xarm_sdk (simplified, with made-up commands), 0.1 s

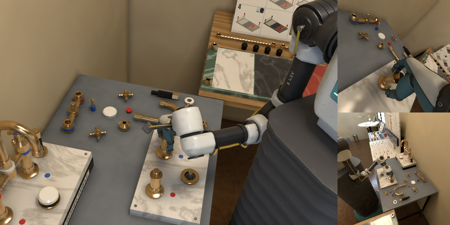R 288 -346 84, -1 0 -100, -21 -98 0, 55, tips 15 12 124, 24 82 125, 6 82 126, -10 40 61, -21 39 55. Base. Camera 701 304 938, -39 -62 -69, -88 46 8
arm.set_servo_cartesian([288.5, -346.4, 84.1, 180.0, 0.3, -12.2])
arm.set_gripper_position(491)
arm.move_thumb(15.0, 11.5, 124.1)
arm.move_index(23.8, 82.3, 125.0)
arm.move_middle(6.1, 81.6, 125.5)
arm.move_ring(-9.9, 40.0, 61.2)
arm.move_little(-21.4, 39.0, 55.0)
base.move(0.0, 0.0, 0.0)

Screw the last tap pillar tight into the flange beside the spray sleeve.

arm.set_servo_cartesian([288.9, -346.6, 84.2, 180.0, 0.3, -12.2])
arm.set_gripper_position(480)
arm.move_thumb(15.1, 11.8, 124.1)
arm.move_index(24.1, 82.1, 124.9)
arm.move_middle(6.0, 81.1, 125.7)
arm.move_ring(-9.9, 40.0, 65.2)
arm.move_little(-21.4, 39.0, 58.0)
base.move(0.0, -0.1, 0.0)
